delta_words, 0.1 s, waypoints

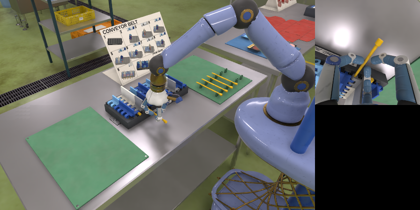R -8 687 788, -5 100 5, -73 0 -68, 19, tips 0 -18 132, 15 9 133, -15 9 133. Base. Camera 725, 0 62 78, 100 0 0

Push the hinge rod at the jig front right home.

R right 2 up 14 near 1 open 1t500500500i500500500m500500500 B500500500
